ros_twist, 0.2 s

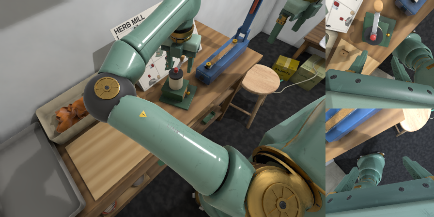R 424 -238 245, 0 0 -100, 0 -100 0, 110. L 508 148 220, 0 0 -100, -79 -61 0, 60. Base. Camera 158 376 641, 47 -19 -86, -48 -87 -7

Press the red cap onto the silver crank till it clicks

right_twist: {linear: {x: 0.000, y: 0.000, z: 0.000}, angular: {x: 0.00, y: 0.00, z: 0.00}}
right_gripper: {position: 0.110}
left_twist: {linear: {x: -0.126, y: 0.030, z: 0.054}, angular: {x: -0.01, y: -0.03, z: 0.00}}
left_gripper: {position: 0.060}
cmd_vel: {linear: {x: 0.000, y: 0.000}, angular: {z: 0.00}}
